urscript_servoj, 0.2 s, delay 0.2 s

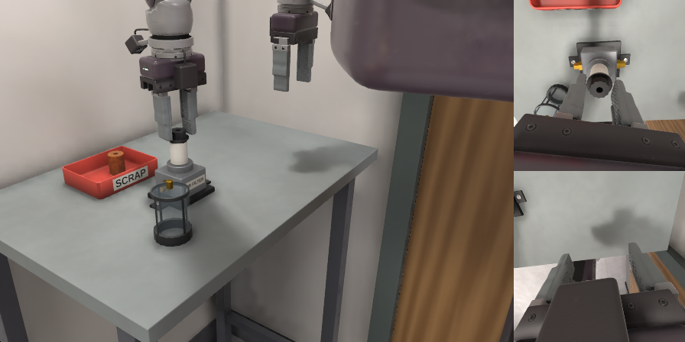R joints 37 29 38 109 0 4 -23, 292 -366 177, 0 0 -100, -24 -97 0, 80. L joints -43 72 16 50 0 43 -167, 440 -169 124, -1 0 -100, -50 -87 0, 37. Torso joints 927. Base. Camera 81 495 389, 28 -86 -42, -95 -32 1
servoj([0.6504, 0.5032, 0.6633, 1.9053, -0.0037, 0.0724, -0.4040]) # right
rq_move(39) # right
servoj([-0.7540, 1.2492, 0.2710, 0.8712, 0.0061, 0.7550, -2.9114]) # left
rq_move(156) # left
set_torso([0.927])
set_base([0.000, 0.000, 0.0000])

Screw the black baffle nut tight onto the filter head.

servoj([0.6506, 0.5024, 0.6639, 1.9063, -0.0036, 0.0713, -0.4042]) # right
servoj([-0.7564, 1.2435, 0.2739, 0.8749, -0.0012, 0.7542, -2.5912]) # left
